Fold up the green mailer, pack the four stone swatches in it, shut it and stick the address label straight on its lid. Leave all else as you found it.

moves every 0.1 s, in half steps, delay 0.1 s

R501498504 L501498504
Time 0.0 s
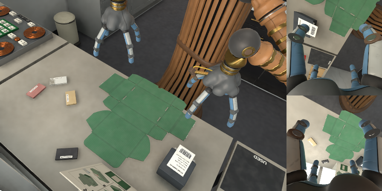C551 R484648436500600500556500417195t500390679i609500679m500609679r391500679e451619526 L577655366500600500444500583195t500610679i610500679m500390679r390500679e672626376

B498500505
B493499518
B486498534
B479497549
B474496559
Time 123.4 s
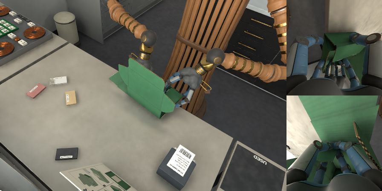C551 R509718434484591461598508480002t500488677i509497677m497509678r488500678e464650549 L556706418444581485524498403117t500573679i552500678m501437679r444500678e699660424

L499500506t500478496i474500490m499530491r527500491
L503498504498498502500t500491498i489501496m498511497r508500498
L504498501t500489499i493501501m498504502r502500503
L504498501498498500500t500495500i502502504m498496504r493500505e501506508
L506498501497498496500t500500501i507502505m498491505r490500505e499504504
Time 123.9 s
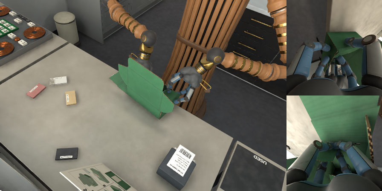C551 R509718434484591461598508480002t500488677i509497677m497509678r488500678e464650549 L557706419443580482526497403074t500557677i529498673m502463674r469500673e701661427

L506500501t500497500i502502503m499497503r497500503e495498497
L506500501499500494500m499501501e495496493
L504500501m499505499e493500493
L502500500499500496500t500497500m499503499e495500495
Lm499501500
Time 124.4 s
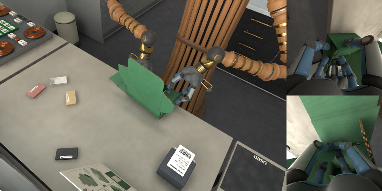C551 R509718434484591461598508480002t500488677i509497677m497509678r488500678e464650549 L559706419446582481526495404076t500555678i531500676m501459677r464500677e700660426

Lt500499500i502500501m499499501r499500501
Lm499498501r498500501
Lt500501500i503500502r497500501
Li503500502m499498501r497500501
Li503500501m499497501r497500501
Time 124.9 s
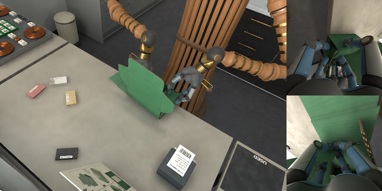C551 R509718434484591461598508480002t500488677i509497677m497509678r488500678e464650549 L559706418446582481526495404078t500555678i533500678m501458678r463500678e700660426

hold
hold
Lt500501500
hold
L498500498503504491500i501500500r499500500
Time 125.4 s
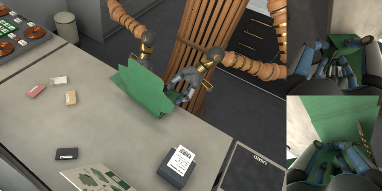C551 R509718434484591461598508480002t500488677i509497677m497509678r488500678e464650549 L559706418446582481526495404081t500556678i536500678m501456679r460500678e700660426

L497500492507508483500
L494502489509508480500
L494502489506508479500
L496500490506508479500
L498500488506508477500
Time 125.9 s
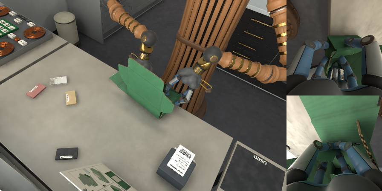C551 R509718434484591461598508480002t500488677i509497677m497509678r488500678e464650549 L559707417459591489519497402084t500557678i537499678m501453679r460500678e689655414

L500502488506506477500
L500502488506504477500
L500502488506504475500t500499500i499501500
L502502486503504473500t500493501i515501501m499497500r490501501
L502504486503502473500i517501500m499496500r488503501
